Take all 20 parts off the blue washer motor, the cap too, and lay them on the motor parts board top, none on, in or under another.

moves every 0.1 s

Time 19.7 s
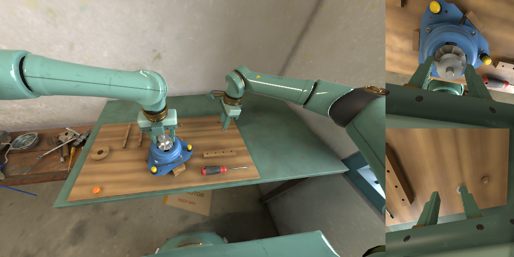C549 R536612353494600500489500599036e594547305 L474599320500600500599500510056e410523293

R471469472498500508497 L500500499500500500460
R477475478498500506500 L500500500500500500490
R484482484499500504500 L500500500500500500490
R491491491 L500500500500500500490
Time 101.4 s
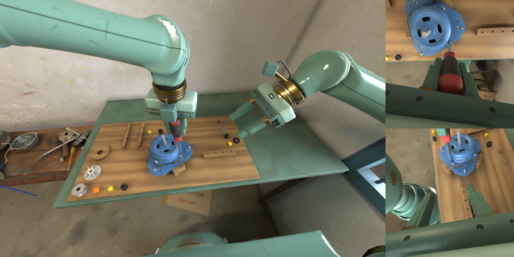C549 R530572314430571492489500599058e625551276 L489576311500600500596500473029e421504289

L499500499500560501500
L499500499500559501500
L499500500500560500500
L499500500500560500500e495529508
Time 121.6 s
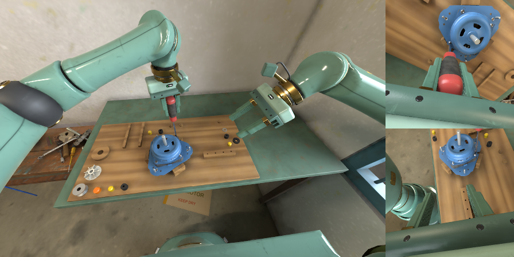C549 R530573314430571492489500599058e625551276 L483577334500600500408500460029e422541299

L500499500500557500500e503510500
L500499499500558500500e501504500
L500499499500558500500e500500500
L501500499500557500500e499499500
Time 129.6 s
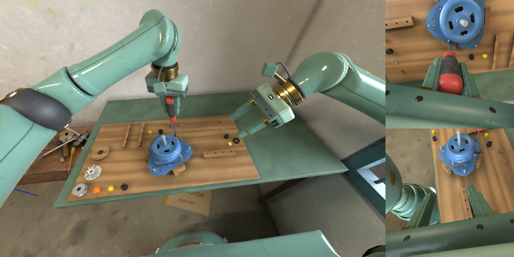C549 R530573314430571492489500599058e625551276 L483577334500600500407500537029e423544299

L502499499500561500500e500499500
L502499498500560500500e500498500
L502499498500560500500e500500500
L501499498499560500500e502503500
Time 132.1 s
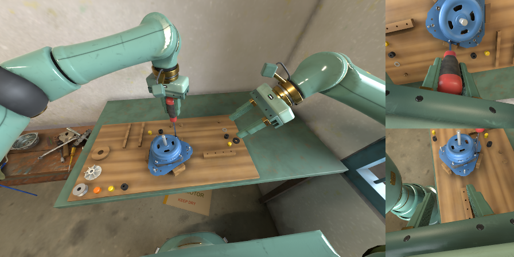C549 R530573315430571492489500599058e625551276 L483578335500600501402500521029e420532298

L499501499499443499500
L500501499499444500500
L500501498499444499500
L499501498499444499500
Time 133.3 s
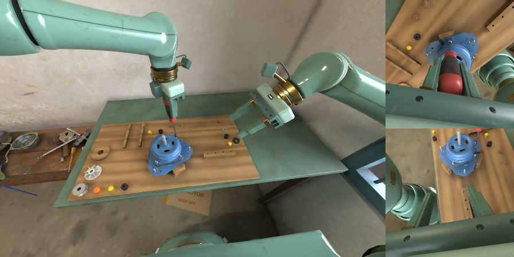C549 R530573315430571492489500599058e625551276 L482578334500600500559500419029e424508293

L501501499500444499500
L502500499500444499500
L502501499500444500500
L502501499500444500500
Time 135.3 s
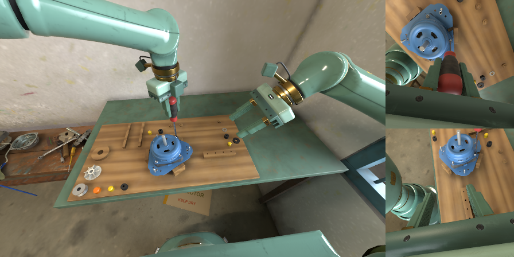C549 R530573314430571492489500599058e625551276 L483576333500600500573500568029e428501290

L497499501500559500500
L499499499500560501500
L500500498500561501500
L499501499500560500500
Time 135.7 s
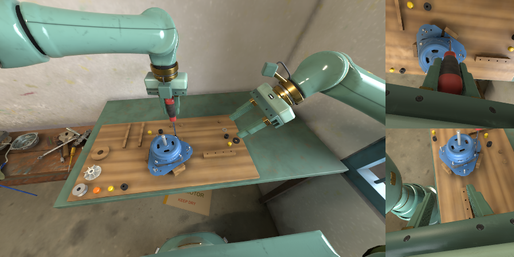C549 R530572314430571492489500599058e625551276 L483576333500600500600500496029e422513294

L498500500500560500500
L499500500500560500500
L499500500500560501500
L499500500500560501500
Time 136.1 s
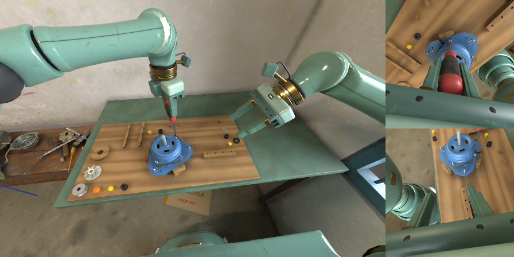C549 R530573314430571492489500599058e625551276 L482576333500600500550500414029e419523296

L500499500500560500500
L500500501500561500500
L500500501500560501500
L501500501500560501500
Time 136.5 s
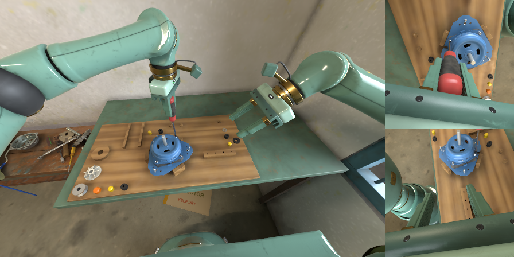C549 R530573314430571492489500599058e625551276 L482576334500600500464500407029e420532298

L501500500500561500500
L501500500500560500500
L501500500500560500500
L502499500500561501500
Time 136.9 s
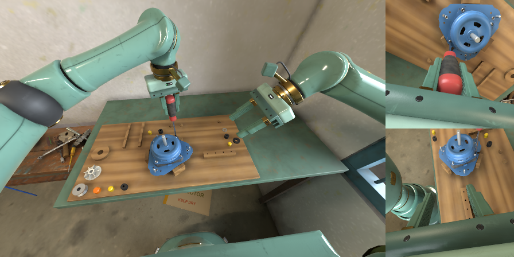C549 R530573314430571492489500599058e625551276 L482576334500600500408500460029e422540299

L502500500500561501500e507511501
L501500499500560500500e503505500
L501499499500559500500e500501500
L501499499500560500500e500501500
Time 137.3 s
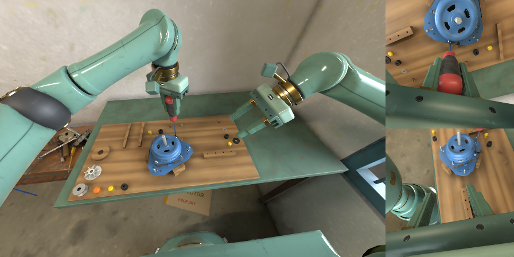C549 R530573314430571492489500599058e625551276 L483576334500600500417500556029e423543299

L502499499500561500500e500499500
L501499498500561500500e500499500
L500499497500561500500
L500500498499561500500
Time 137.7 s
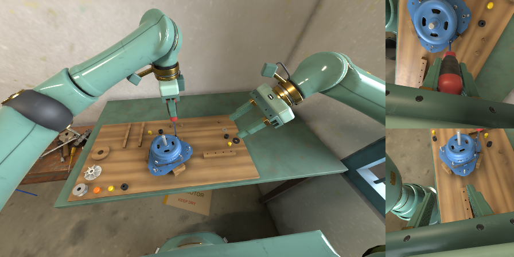C549 R530573315430571492489500599058e625551276 L483576334501600500492500600029e424545299

L501500499499556501500
L500500499500536501500
hold
L500499499500502500500
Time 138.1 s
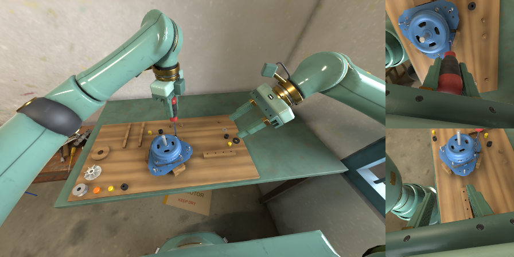C549 R530573314430571492489500599058e625551276 L483576334500600500535500594029e426549299

hold
hold
L500501499
L499502498
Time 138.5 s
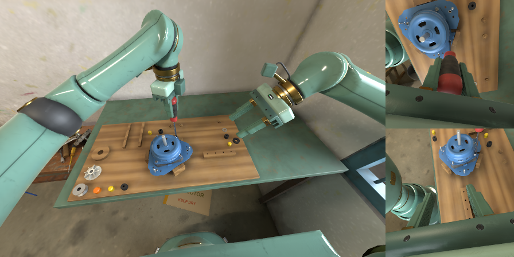C549 R530573315430571492489500599058e625551276 L484577333500600500535500594029e426549299

L499505498
L500507499500499500500
L501507499500493500500
L500505500499484500500
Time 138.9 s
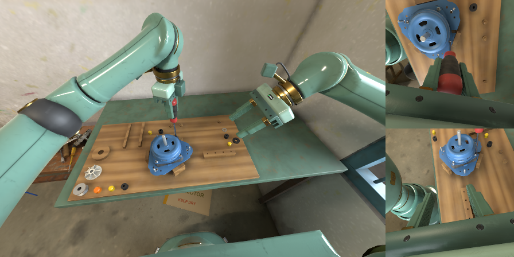C549 R530573315430571492489500599058e625551277 L484578334500600501528499596029e426550299

L500503501499468499500
L500502501499452499500
L500502500500445500500
L499502500500443500500
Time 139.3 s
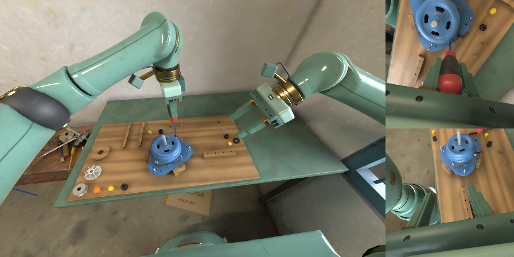C549 R530573315430571492489500599058e625551276 L484577334500600501460500592029e423543299

L499501500500443500500
L499501500499443500500
L499501500499443500500
L499501499499443499500
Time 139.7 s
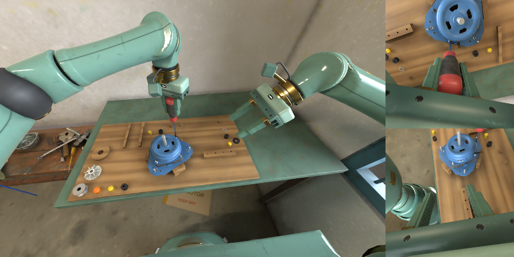C549 R530573315430571492489500599058e625551276 L483577334500600501405500531029e421534298

L499502499500443499500
L499502499499444499500
L499501499499444499500
L500501499499443499500
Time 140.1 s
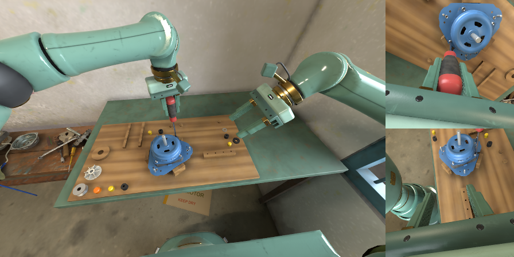C549 R530573315430571492489500599058e625551276 L482577334500600501413500450029e420526297

L500501498499443499500
L500501498500444499500
L501501498500444499500
L501501499499444499500
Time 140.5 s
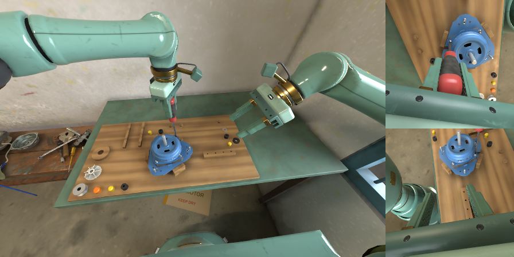C549 R530573315430571492489500599058e625551276 L482577334500600501469501405029e421517295

L501501499499443499500
L501501499500443499500
L501501498500444499500
L501501499500444499500
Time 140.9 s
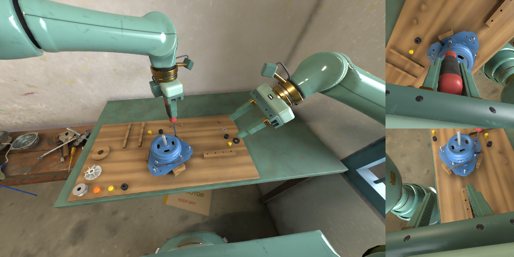C549 R530573315430571492489500599058e625551276 L482577334500600500559500419029e423509293

L501501499500444500500
L501500499500443500500
L501501499500444499500
L501501499500444499500
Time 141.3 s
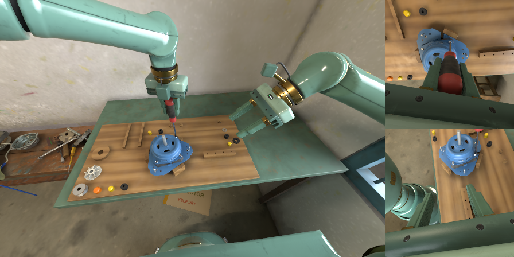C549 R530573315430571492489500599058e625551276 L482577334500600500599500490029e428502290

L501501499500444500500
L502501499500444500500
L502500499500444500500
L501501499500444500500
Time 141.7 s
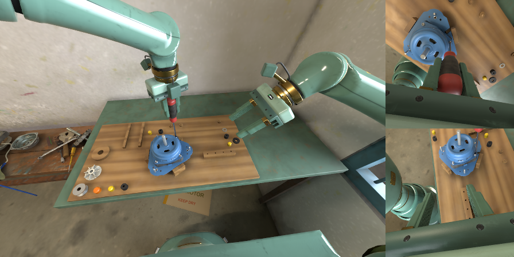C549 R530573315430571492489500599058e625551276 L483577334500600500581500558029e434495287

L501501500500444500500
L501501500500447500500
L501501500500466500500
L500501499
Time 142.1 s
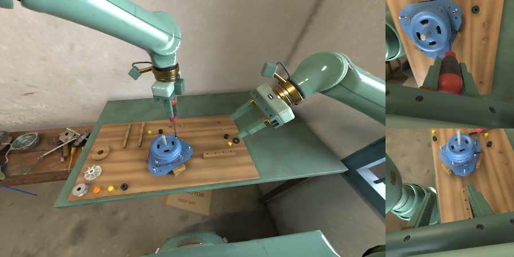C549 R530573315430571492489500599058e625551276 L483578334500600500522500597029e439491284

hold
hold
L500497499500507500500e493504503
L500495499500517500500e484510507
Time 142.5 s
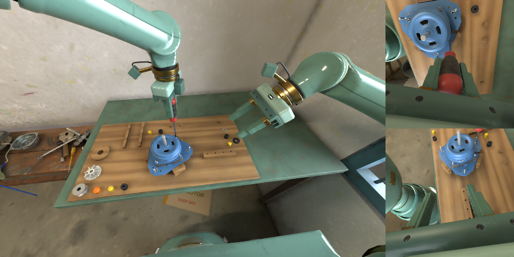C549 R530573314430571492489500599058e625551276 L483577334500600500529500596029e438491284

L500495498499536500500e469525515
L500498498500552500500e461543522
L498499501500558500500e468543518
L498500501500560500500
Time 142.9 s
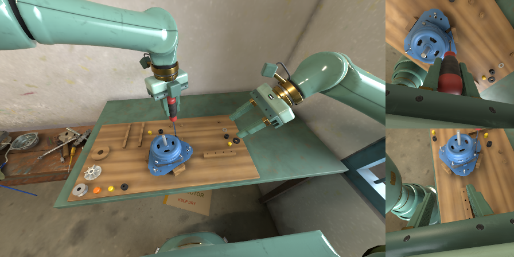C549 R530573314430571492489500599058e626551276 L483576333500600500587500550029e425506291

L500500499500560500500
L500500498500560500500
L499500499500560500500
L499500500500560501500
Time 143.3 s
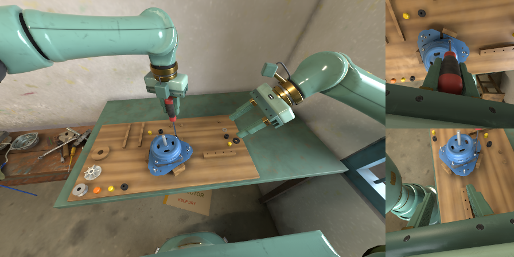C549 R530573314430571492489500599058e625551276 L483576333500600500593500464029e421516295

L499500500500560501500
L499499500500560500500
L499500500500560500500
L500500500500560501500
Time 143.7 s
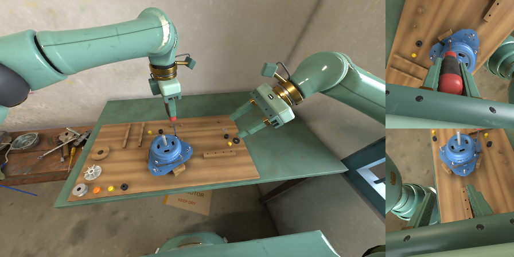C549 R530573314430571492489500599058e625551276 L482576333500600500530500404029e419525297

L501500500500560501500
L501500500500560500500
L500500501500560500500
L500500501500560500500
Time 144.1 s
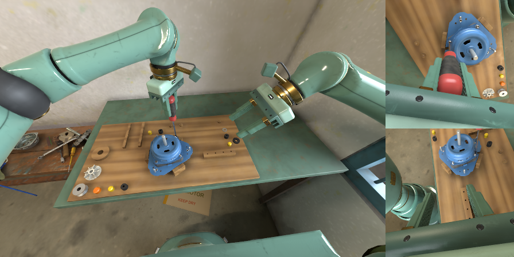C549 R530573314430571492489500599058e625551276 L482576334500600500444500417029e420534298

L501500500500560501500
L501500500500560501500
L501499500500560500500
L501500500500560500500e504512500
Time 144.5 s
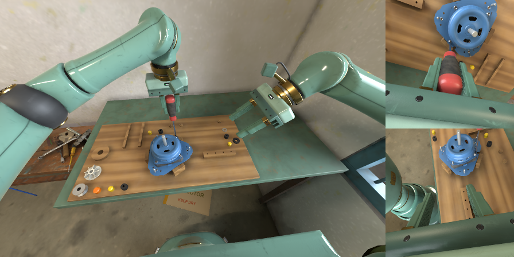C549 R530573314430571492489500599058e625551276 L483576334500600500400500492029e423542299

L501500499500560500500e501503500
L501499499500560500500e500500500
L501499499500560500500e501501500
L501499499500561500500e501500500
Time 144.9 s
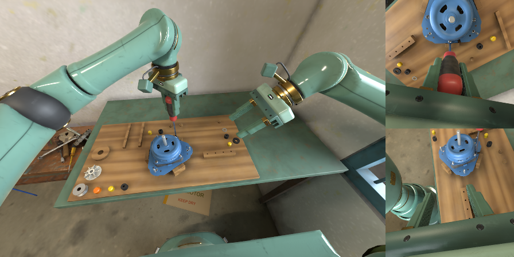C549 R530573315430571492489500599058e625551276 L483576334500600500431500573029e423543299

L501499498500561500500e500501500
L500500498500561500500
L500500499500561500500
L501499499500556501500
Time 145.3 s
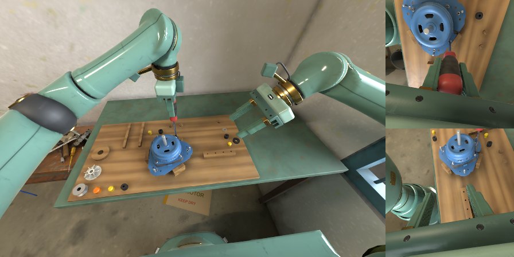C549 R530573314430571492489500599058e625551276 L483576334501600500514500599029e424547299

L501499499500535501500
L500500499500512500500
L499500500500502500500
hold
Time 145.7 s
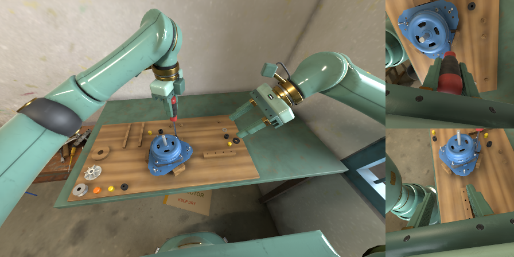C549 R530573314430571492489500599058e625551276 L483576334500600500535500594029e426549299

hold
hold
L500500498
L499502498
L499505499
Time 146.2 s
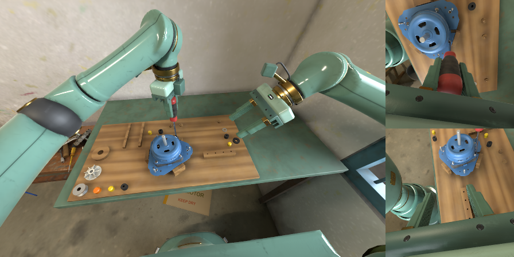C549 R530573315430571492489500599058e625551276 L483577333500600500534500594029e426549299

L500507499500499500500
L501505500500493500500
L500503500500484500500
L500502500500468500500
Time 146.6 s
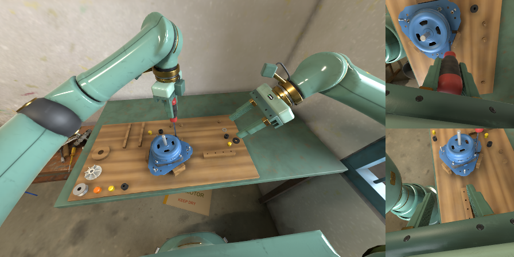C549 R530573315430571492489500599058e625551276 L483577334500600500524500597029e425549299

L500501500500453499500
L500501501500445499500
L500502501500443500500
L500502500500443500500
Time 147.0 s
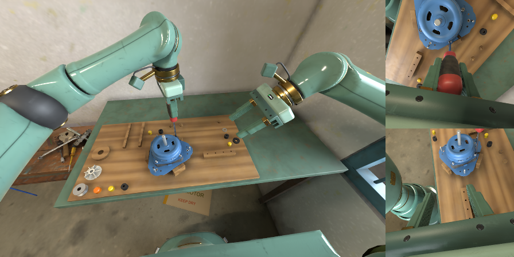C549 R530573315430571492489500599058e625551276 L483577334501600500460500592029e422541299

L499501500500444500500
L499501500499443499500
L499501500499444500500
L499501499500444500500
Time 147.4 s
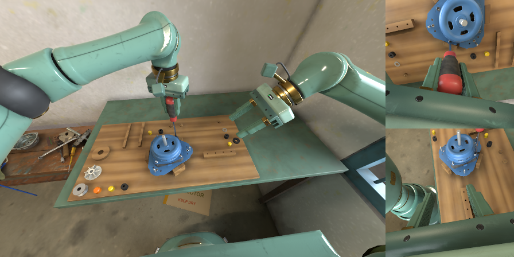C549 R530573315430571492489500599058e625551276 L483577334500600500405500531029e421532298

L499501499500444500500
L499501499500444499500
L500501499499443499500
L500501499499443499500
